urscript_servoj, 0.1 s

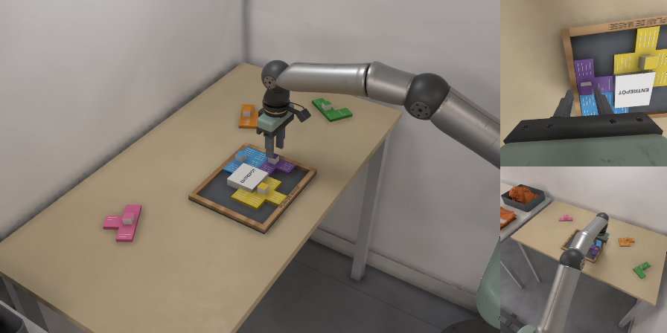R joints -12 57 -12 47 11 76 4, 731 88 56, 0 0 -100, 2 100 0, 40. Torso joints 384. Base. Camera 126 1115 965, 43 -64 -63, -83 -55 -1
servoj([-0.2108, 0.9984, -0.2150, 0.8278, 0.1852, 1.3288, 0.0644])
rq_move(163)
set_torso([0.384])
set_base([0.000, 0.000, 0.0000])

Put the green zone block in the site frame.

servoj([-0.1651, 0.9414, -0.2316, 0.9023, 0.1883, 1.2856, 0.0676])
set_base([0.000, 0.000, -0.0003])
